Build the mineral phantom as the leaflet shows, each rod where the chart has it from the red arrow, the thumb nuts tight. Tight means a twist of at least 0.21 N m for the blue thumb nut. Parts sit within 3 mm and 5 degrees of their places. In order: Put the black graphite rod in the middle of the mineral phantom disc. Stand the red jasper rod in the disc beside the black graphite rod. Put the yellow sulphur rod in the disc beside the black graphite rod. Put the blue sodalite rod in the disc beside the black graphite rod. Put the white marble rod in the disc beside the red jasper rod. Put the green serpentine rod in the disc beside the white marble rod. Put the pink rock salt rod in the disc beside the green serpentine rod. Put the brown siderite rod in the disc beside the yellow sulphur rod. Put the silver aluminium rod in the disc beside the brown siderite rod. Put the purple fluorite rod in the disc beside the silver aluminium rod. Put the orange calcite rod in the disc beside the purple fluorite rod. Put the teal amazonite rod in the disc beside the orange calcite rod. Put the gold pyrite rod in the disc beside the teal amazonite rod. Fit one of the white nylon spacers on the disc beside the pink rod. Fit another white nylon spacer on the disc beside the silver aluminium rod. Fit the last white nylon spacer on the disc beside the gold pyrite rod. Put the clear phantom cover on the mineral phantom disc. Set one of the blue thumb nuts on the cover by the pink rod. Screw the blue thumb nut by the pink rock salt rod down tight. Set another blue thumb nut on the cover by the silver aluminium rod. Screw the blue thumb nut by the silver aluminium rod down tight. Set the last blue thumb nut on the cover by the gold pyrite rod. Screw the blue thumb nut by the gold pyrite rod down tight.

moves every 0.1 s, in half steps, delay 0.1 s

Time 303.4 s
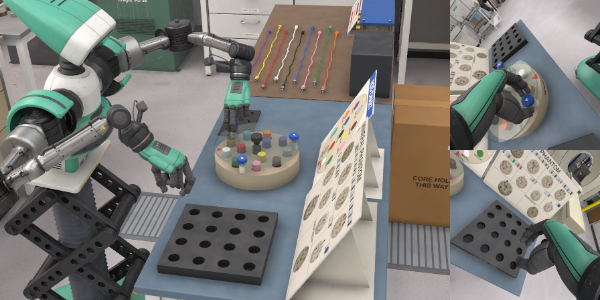C531 R460713564500600500598500480031t515524624i523570625m506570625r490540566l478539559e361695542 L497735678500600501512499599028t515475624i524432625m506432625r490458556l478459551e455695766

L498500500500392500500t500501500m500499500r500501502l501500501
L498500499500392498500i500499500m500499500r500501504l501501504e476476522
L498498499500394498500r500501507l500501503
L500498500500394498500t500501501m500500501r500501508l500502507
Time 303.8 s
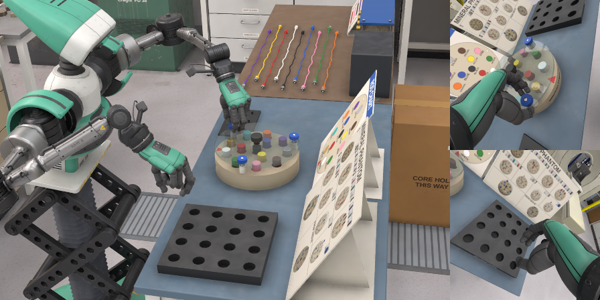C531 R460713564500600500598500480031t515524624i523570625m506570625r490540566l478539559e361695542 L496735678499600501442499582030t515476624i524431625m506430625r490459559l479460554e448692774

L500500500501392498500t500497501i500503501m500504501
L500498500501394498500m500505500e540474450
L500498500501450498500t500495500i500504500m500506499
L502498500502530500500t500495500i500506500m500502499
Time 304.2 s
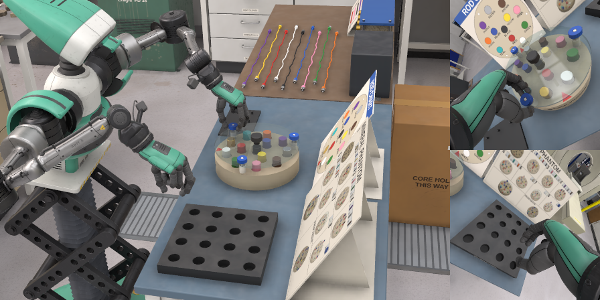C531 R460713564500600500598500480031t515524624i523570625m506570625r490540566l478539559e361695542 L496735678499600499403499525026t515474625i524433626m506432626r490460566l478461559e452688769

L500500502502588500500t500496499i499503499m500503499
L499498504500606500500t501489497i499505499m500507498r500499498l501499498
L499500504500606498500t501481494i498508497m500510496r500500497
L502500501500604498500t500481493i499510496m500512495l501499497
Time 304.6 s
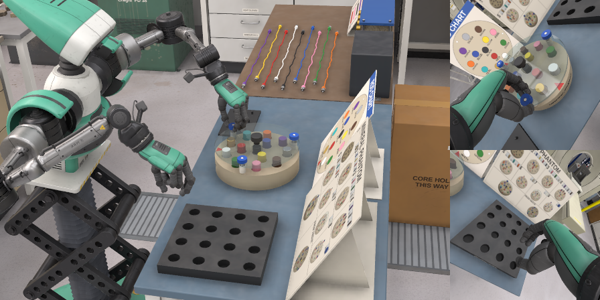C531 R460713564500600500598500480031t515524624i523570625m506570625r490540566l478539559e361695542 L496735678499600501431499572020t517470624i524436625m506433626r490460565l479461558e448690773

L502498501500606498500i499511497m499513496r500500497e513508487
L502498501500608500500t498482494m499512496r500500497l500500498
L502498500498608500500t498481494i498509498l500500498
L502498500499610502500i498508497r500500497l500500498
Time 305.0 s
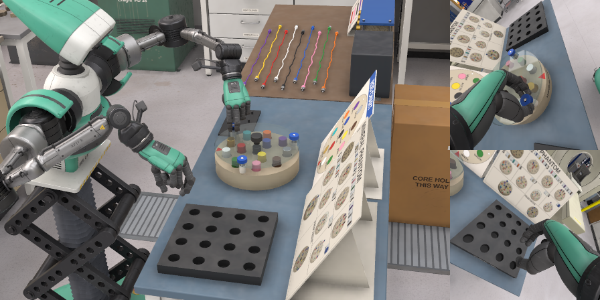C531 R460713564500600500598500480031t515524624i523570625m506570625r490540566l478539559e361694542 L496735678500600501495499600018t517470624i524438625m506435626r491460561l479460556e450693772

L502498500500610500500t497483494m500509496l500499498
L501498498500610500500t497485496i499506498m500508497l500500498e553504418
L501498498500584500500t498493498i500503499m500504498l500500499
Lt500499500i500500501m500500501r500500501l500501501
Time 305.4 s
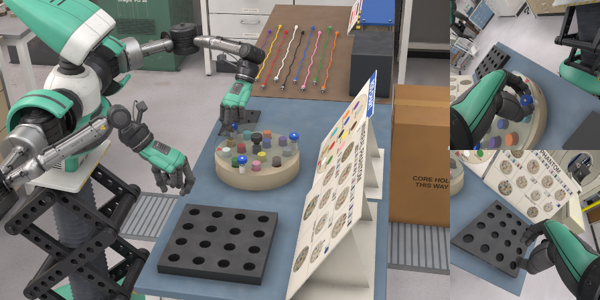C531 R460713564500600500598500480031t515524624i523570625m506570625r490540566l478539559e361694542 L496735678501600500563500577019t517471624i524438625m505436625r491460559l479460553e460696759

L501498498500482500500t500501500i500499500m500499500
L501500498500428500500t499501500i500499500m500498500
L500500500500394500500t499501499i500498499m500497499e452490577
L498500500500382500500t499502500i499497500m500496500
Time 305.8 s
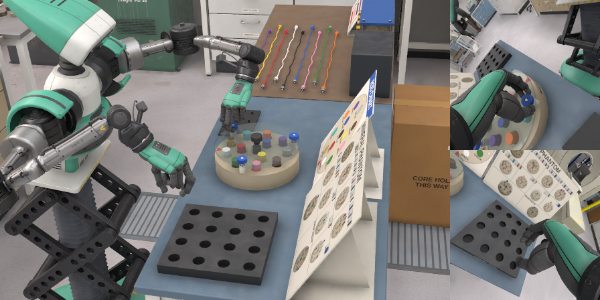C531 R460713564500600500598500480031t515524624i523570625m506570625r490540566l478539559e361695542 L497735678501600500546499589024t517473625i524436625m506434626r491460560l479461554e460696759

L498498500500382500500t499504500i499494500m500496500r500500502l500500502
L498498499498388500500i499494500r500499503l500500503
L498498499498394500500t498502500i500497500m501499500r500500504e467476533
L498500499500396500500r499499503
